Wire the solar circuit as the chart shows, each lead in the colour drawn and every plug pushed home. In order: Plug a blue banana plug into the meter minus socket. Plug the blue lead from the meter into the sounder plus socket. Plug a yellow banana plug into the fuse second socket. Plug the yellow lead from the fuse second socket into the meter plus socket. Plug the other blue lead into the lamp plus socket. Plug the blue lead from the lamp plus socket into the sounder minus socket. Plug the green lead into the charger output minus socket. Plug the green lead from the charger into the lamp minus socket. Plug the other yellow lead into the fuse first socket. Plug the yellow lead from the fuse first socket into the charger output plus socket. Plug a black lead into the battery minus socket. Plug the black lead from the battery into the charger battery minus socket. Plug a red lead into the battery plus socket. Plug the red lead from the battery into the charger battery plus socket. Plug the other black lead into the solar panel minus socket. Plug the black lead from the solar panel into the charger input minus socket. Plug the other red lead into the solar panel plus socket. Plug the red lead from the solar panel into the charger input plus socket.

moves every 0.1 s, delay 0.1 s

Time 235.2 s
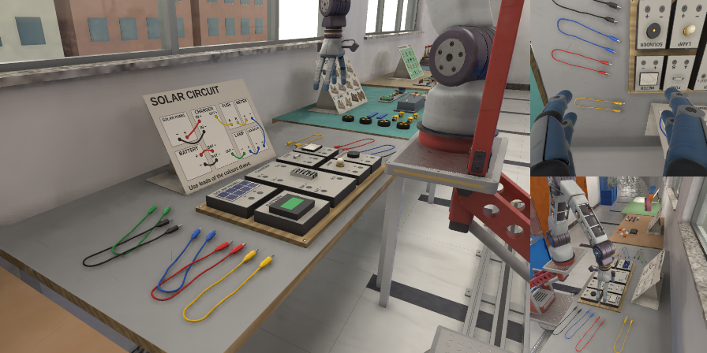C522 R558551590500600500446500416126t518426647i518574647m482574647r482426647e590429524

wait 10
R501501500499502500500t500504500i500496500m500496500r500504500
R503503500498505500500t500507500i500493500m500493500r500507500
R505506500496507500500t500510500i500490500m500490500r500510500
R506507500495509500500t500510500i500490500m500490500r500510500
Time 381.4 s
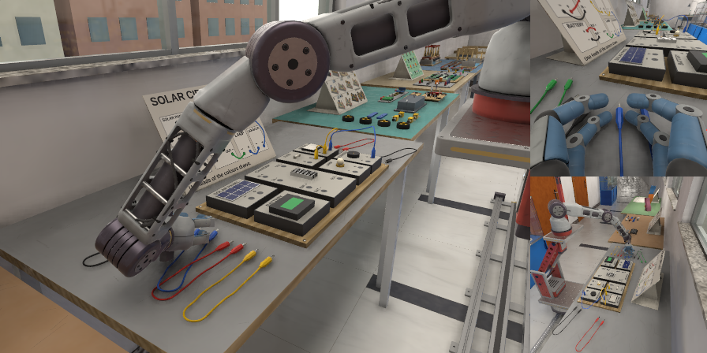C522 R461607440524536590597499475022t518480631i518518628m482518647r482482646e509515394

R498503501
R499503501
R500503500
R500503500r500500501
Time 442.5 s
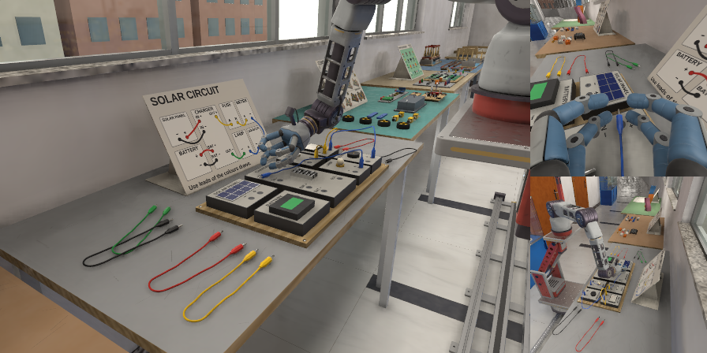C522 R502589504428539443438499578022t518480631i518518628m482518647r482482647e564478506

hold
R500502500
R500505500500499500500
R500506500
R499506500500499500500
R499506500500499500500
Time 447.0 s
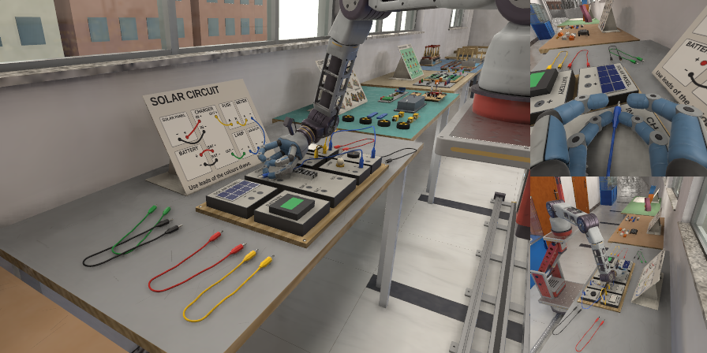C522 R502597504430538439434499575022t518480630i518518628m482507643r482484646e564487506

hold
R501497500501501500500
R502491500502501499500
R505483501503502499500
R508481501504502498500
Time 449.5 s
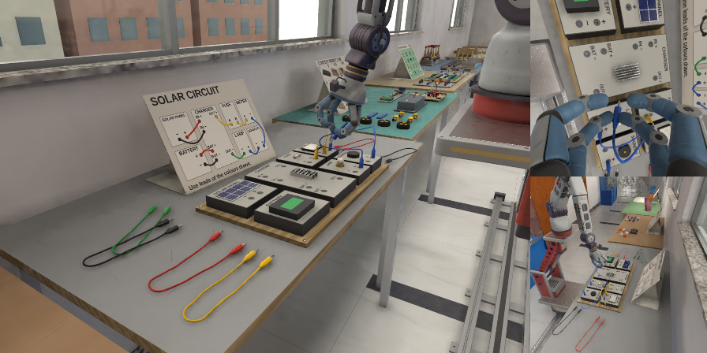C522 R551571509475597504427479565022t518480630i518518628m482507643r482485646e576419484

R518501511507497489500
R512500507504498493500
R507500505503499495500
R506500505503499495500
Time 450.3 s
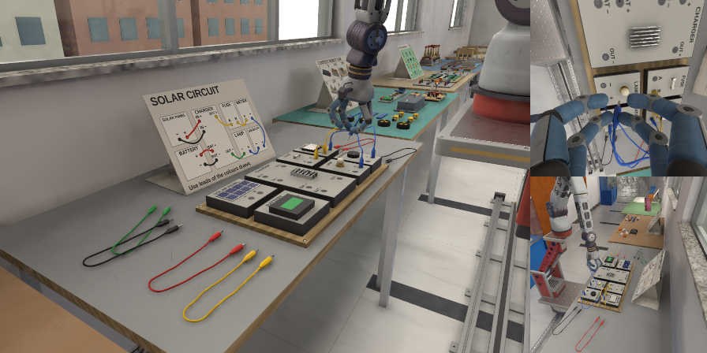C522 R561572514495599515421487560022t518480630i518518628m482507643r482485646e575418483

R518505515505497489500
R523510521506497485500
R524516524505497483500
R522522525503497482500
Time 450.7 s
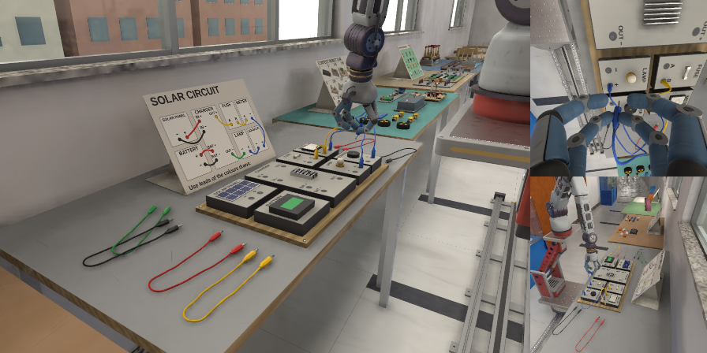C522 R569574521510597522417496556022t518480630i518518628m482507643r482485646e573424487

R520528524502497483500
R515530519501498486500
R510530512500499490500
R505526506
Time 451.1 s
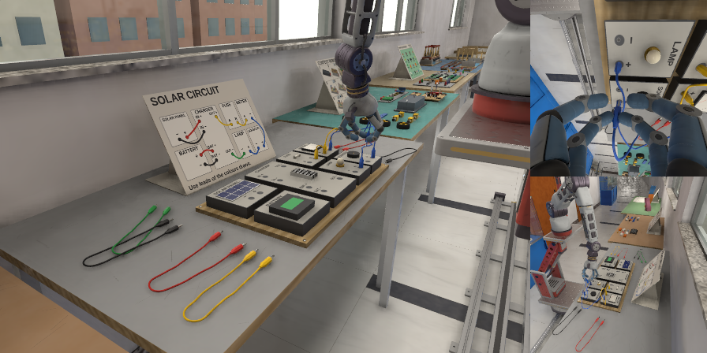C522 R577585530529593524416513553022t518480630i518518628m482507643r482485646e569437494

R502521502500500498500
R500514501501500499500
hold
hold
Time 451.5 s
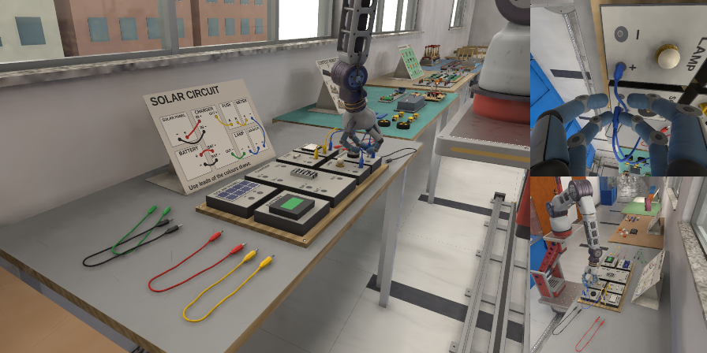C522 R578593531532591524417515553022t518480630i518518628m482507643r482485646e567444497

hold
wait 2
R501502500
R501503500501500500500
R501504500
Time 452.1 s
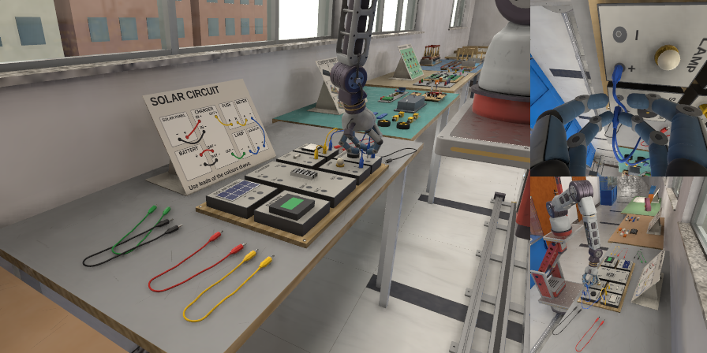C522 R578593531532591524417515553022t518480630i518518628m482507643r482485646e567444497

R500503500502499500500
R501503500
R501504500502500499500
R501504500
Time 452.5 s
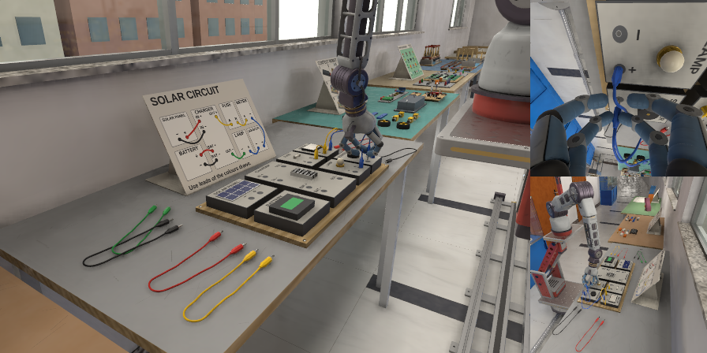C522 R578595531532591527416514553022t518480630i518518628m482507643r482485646e566445497

R500503500
R501502500
R501502500
R501503500
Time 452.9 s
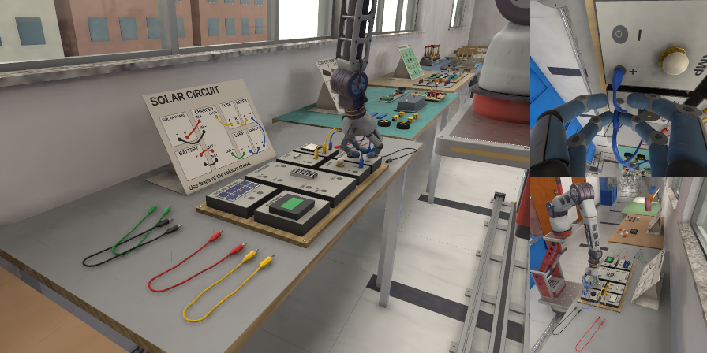C522 R578596531533590527417514553022t518480630i518518628m482507643r482485646e566447498

R500503500
R500503500
R500502500
R500502500
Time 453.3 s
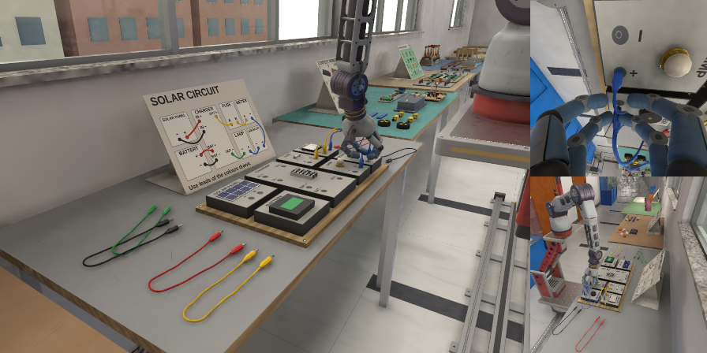C522 R578597531533590527417514553022t518480630i518518628m482507643r482485646e566447498

hold
hold
hold
R500502500
R500503500
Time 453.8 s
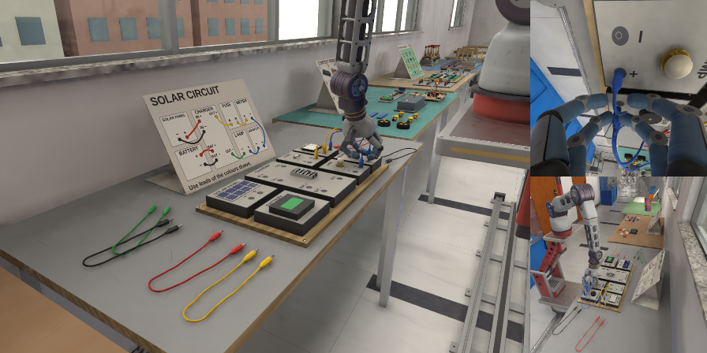C522 R578597531533590528417514553022t518480630i518518628m482506643r482485646e566448498

R500504501
R500504501
R500504501
R500504500
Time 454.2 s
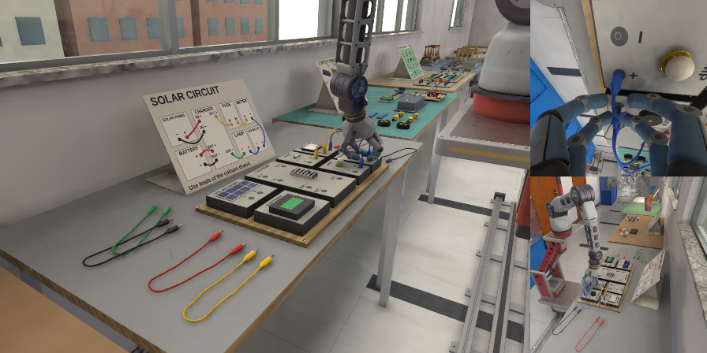C522 R578598531533590528417514553022t518480630i518518628m482506643r482485646e565449499

hold
hold
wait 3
Rm500508500r500497500
Rm500507499r500496500
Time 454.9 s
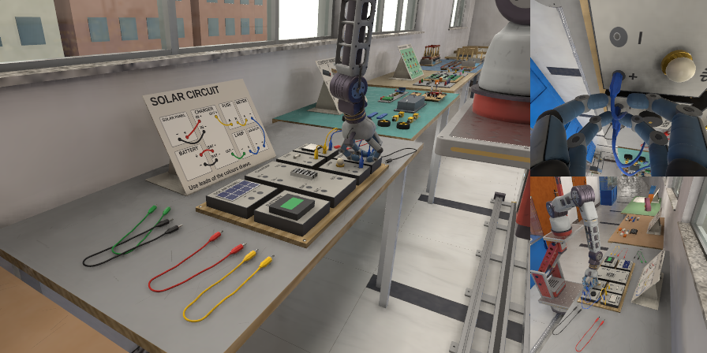C522 R578599531533590528417514553022t518480630i518518628m482506643r482484646e565449499

Rm500507499r500495500
Rm500509501
Rm500507503r500500501
Rm500504503r500502500
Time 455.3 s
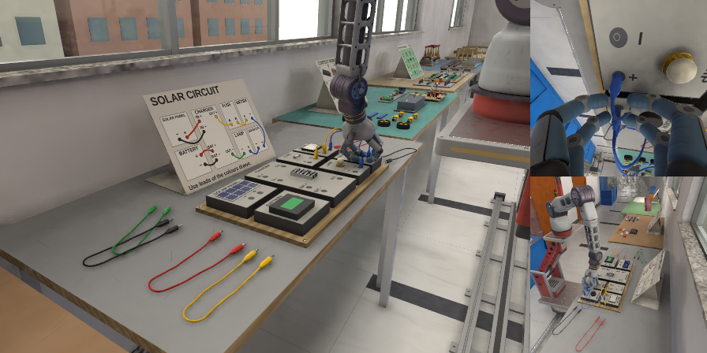C522 R578599531533590528417514553022t518480630i518518628m482515642r482480647e565450499

Rm500501503
Rm500500503
Rm500501502
hold
hold
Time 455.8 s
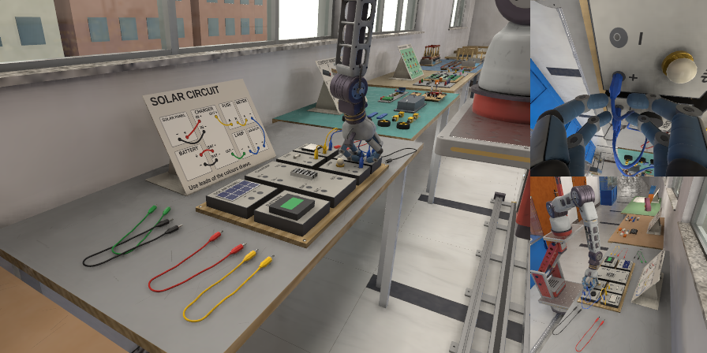C522 R578599531533590527417514553022t518480631i518518628m482517646r482482647e565450499

R501499500500500502500
R501497499500500503500
R502494500501500504500
R502493500502500506500
R503493500503500507500
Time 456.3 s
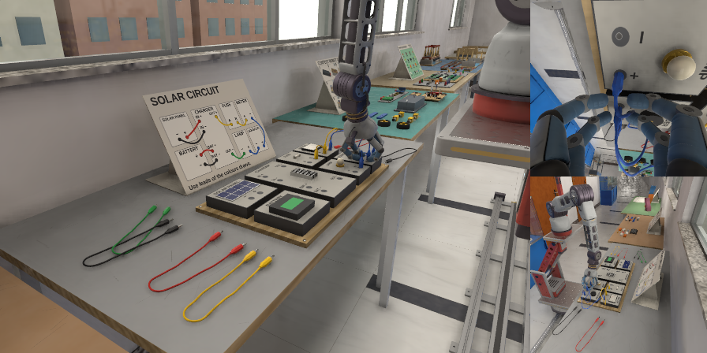C522 R579598531529591528416510553022t518480631i518518628m482518646r482482647e568447499

R502493500502500506500
R501495499502500505500
R501496499501500504500
hold
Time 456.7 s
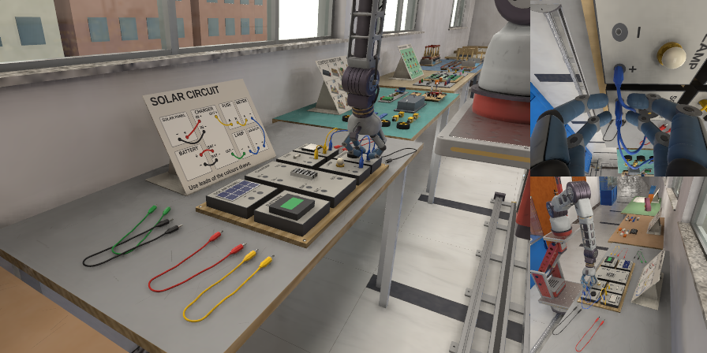C522 R579595531521593531416501554022t518480631i518518628m482518646r482482647e572443499

R500499500500500501500
hold
hold
Rm500493501r500509500
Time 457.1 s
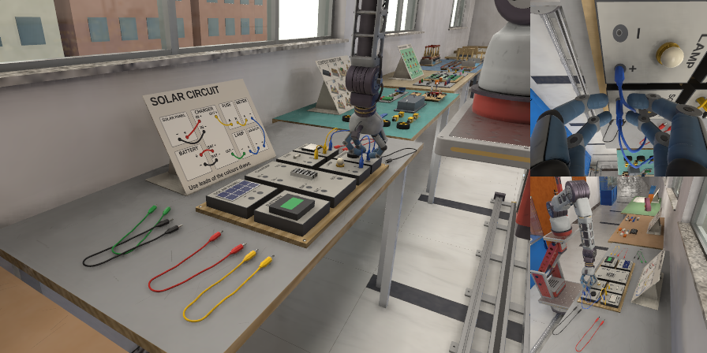C522 R579595531520593531416500554022t518480631i518518628m482518646r482482647e572443499

Rm500491500
Rm500491499r500510499
Rm500492499r500507499
Rm500490497r500507498
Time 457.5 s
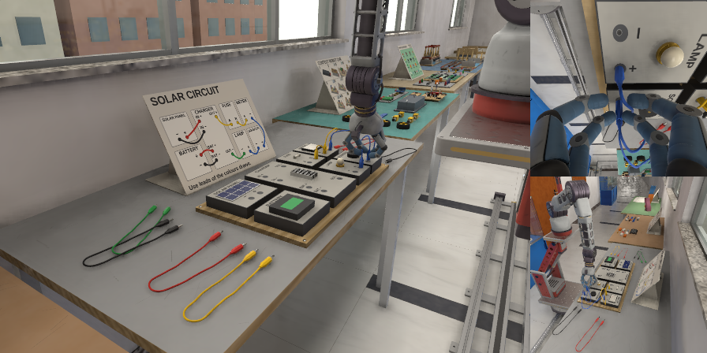C522 R579595531520593531416500554022t518480631i518518628m482511647r482489647e572443499

Rm500488496r500510497
Rm500486495r500513495
Rm500485494r500515494
Rm500485493r500515493
hold
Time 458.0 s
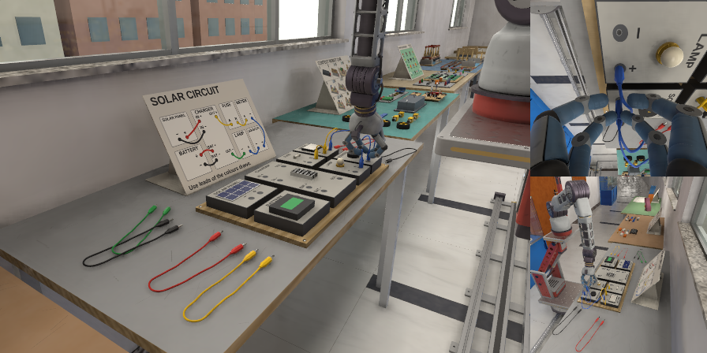C522 R579595531520593531416500554022t518480631i518518628m482510647r482490647e572443499

hold
R500502500
R500503501
R500504500
R500505500
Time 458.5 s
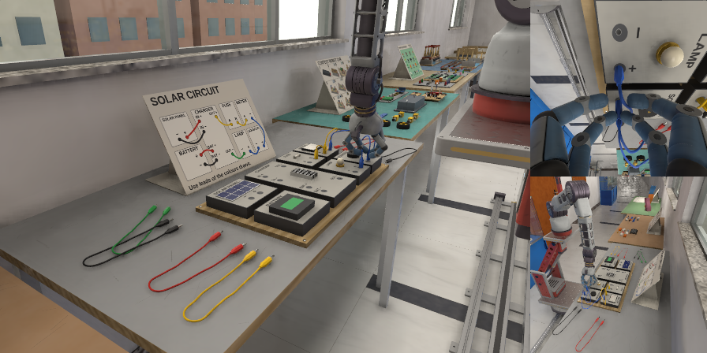C522 R579595531520593531416500554022t518480630i518518628m482510647r482490647e572443499

R500506499
R501506499m500495498r500505498
R501507499m500492497r500508497
R501506500m500489496r500511496
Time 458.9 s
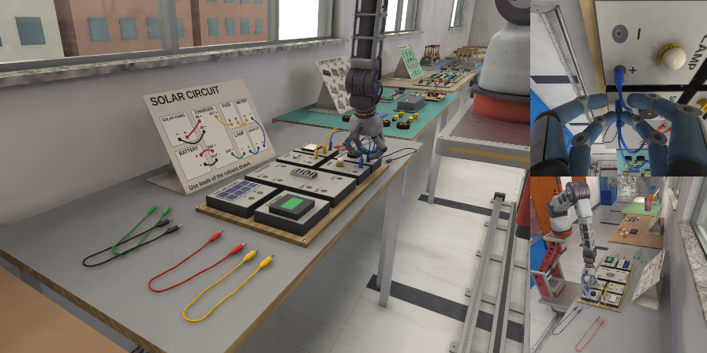C522 R579596531520593532416500554022t518480630i518518628m482510647r482490646e572445500

R500506500m500486495r500513495
R500507500m500486494
hold
hold
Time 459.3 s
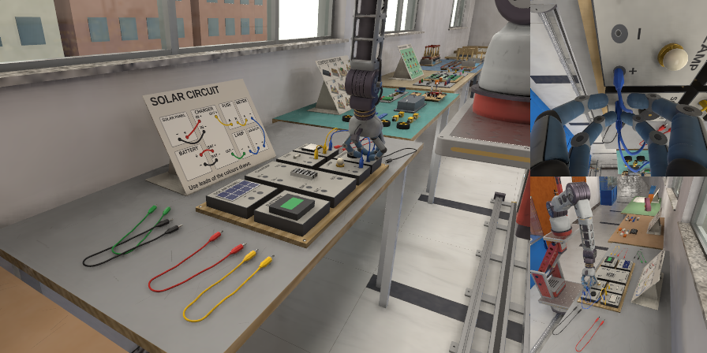C522 R579597531520592532416500554022t518480630i518518628m482509646r482490646e571445500

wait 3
R501503499
R501501499
R501498500
R500496500
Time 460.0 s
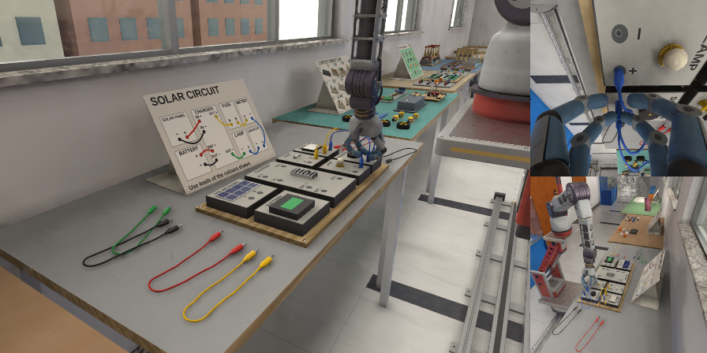C522 R579596531520593532415500553022t518480630i518518628m482510646r482490647e572445500

Rm500495499r500505499
Rm500492498r500508497
Rm500489496r500511495
Rm500487495r500514493
Rm500485493r500515493
Rm500506499r500498498
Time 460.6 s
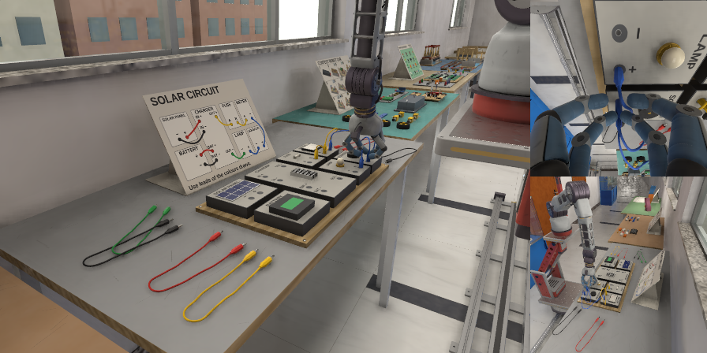C522 R579596531520593531416500554022t518480631i518518628m482509647r482491647e572444499

Rm500507499r500493499
Rm500507499
Rm500509500r500490501
Rm500505501r500495501
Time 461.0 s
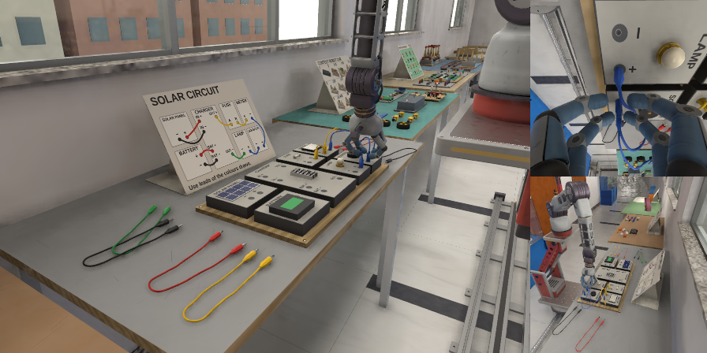C522 R579596531520593531416500554022t518480630i518518628m482516646r482484646e572444499

Rm500502501r500498501
hold
hold
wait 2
R500494500
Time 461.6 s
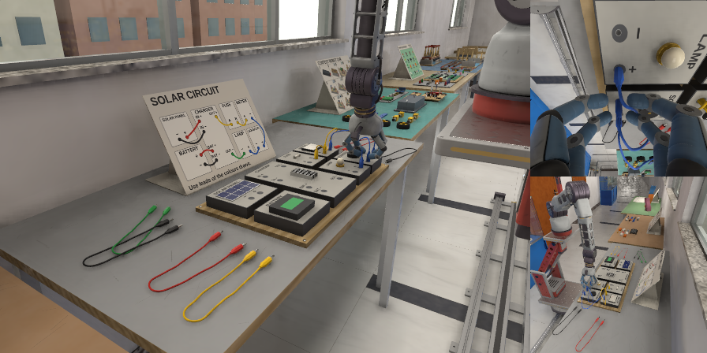C522 R579596531520593531416500554022t518480630i518518628m482518647r482482647e572444499

R499488499501500500500
R498480498501499500500
R495475497501498501500
R490469494501495502500
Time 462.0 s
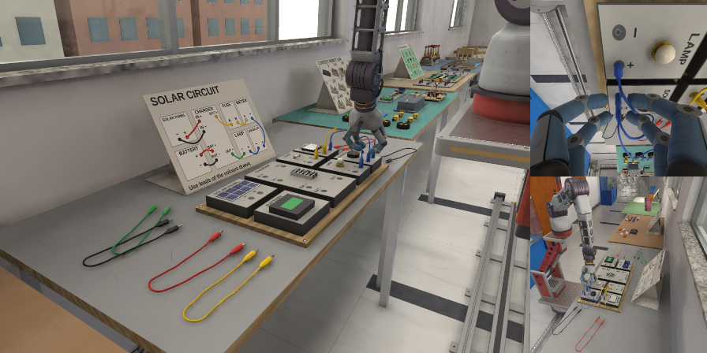C522 R578589530519593532415499552022t518480631i518519628m482518647r482482647e572437496

R483467491500491503500
R477474487498486504500
R475482484495483504500
R474488483494482503500
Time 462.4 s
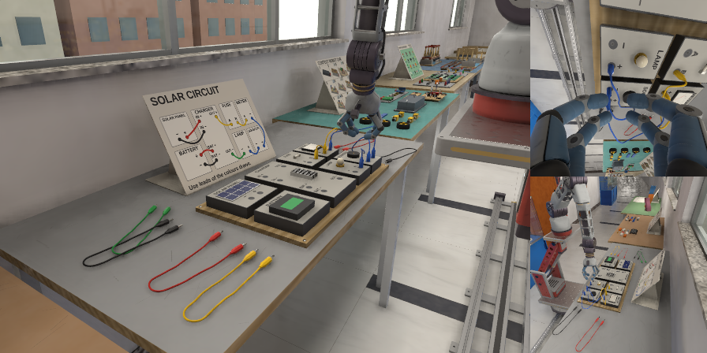C522 R570578525509594533407496537022t518480631i518518628m482518647r482482647e572426488

R473489483494482503500
R473490483494482503500
R475490483494481503500
R474491484494481502500
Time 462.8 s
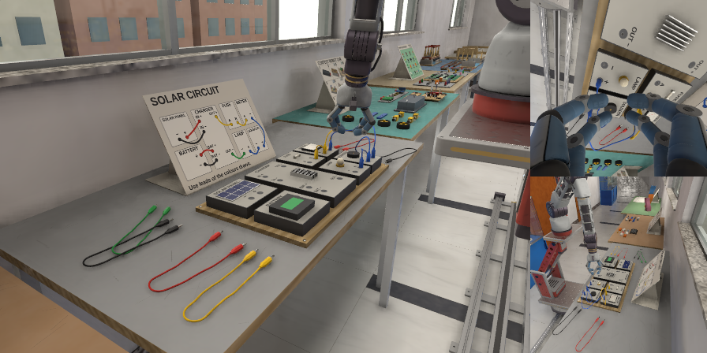C522 R559574518498597526401494512022t518480631i518518628m482518647r482482647e570421483

R474491485494481502500
R473491486495481501500
R474491487495481501500
R474491488495481501500
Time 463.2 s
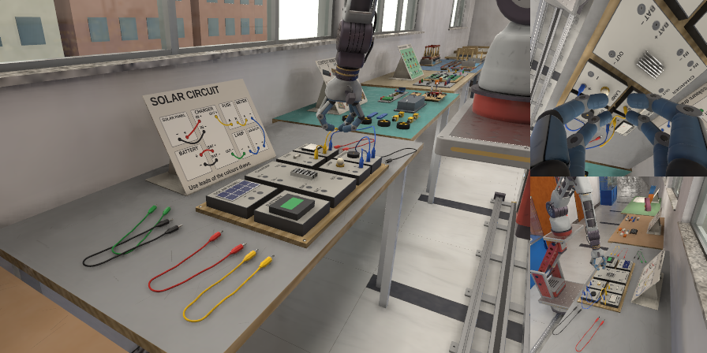C522 R548570511491598517401493486022t518480630i518518628m482518647r482482647e568418479

R474491488495481501500
R474490488496481501500
R474491487497481500500
R476491487497480499500
